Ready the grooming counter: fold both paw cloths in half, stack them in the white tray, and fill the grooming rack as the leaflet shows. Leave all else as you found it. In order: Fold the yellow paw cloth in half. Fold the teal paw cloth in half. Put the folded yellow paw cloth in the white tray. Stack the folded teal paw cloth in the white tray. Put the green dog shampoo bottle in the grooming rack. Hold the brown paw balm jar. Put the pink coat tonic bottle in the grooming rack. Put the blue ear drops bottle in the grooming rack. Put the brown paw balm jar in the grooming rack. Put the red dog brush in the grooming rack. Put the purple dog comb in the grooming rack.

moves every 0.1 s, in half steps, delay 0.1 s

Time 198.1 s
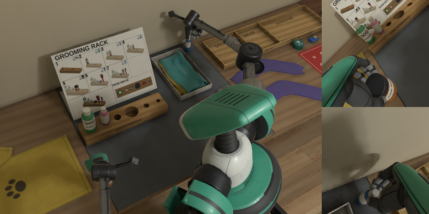C551 R548797612492600504539499592012t515531625i521558626m504558625r487551621l472554609e601750524 L462786408501600500538500407050t515483624i521419625m504418625r487425622l472423610e485741302

Rt501514496i499497498m500497499
hold
Ri500494498m500495498r500499500
Rt500510497
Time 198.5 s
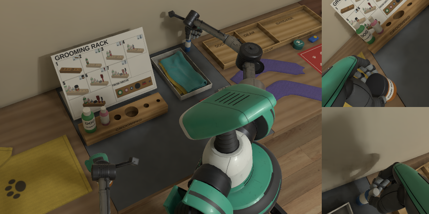C551 R548797612492600504539499592010t515534624i521560625m504558626r488553621l473554609e601750524 L462786408501600500538500407050t515483624i521419625m504418625r487425622l472423610e485741302

R500494500
R500488500
R500476500
R503466499
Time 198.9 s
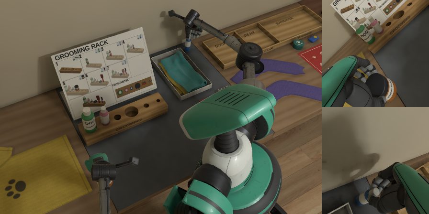C551 R548795612492600504539500592010t515534624i521559625m503558626r488552621l473554609e601750524 L462786408501600500538500407050t515483624i521419625m504418625r487425622l472423610e485741302

R503454495
R502446489500498500500
R496442479500496500500
R493442463500492500500
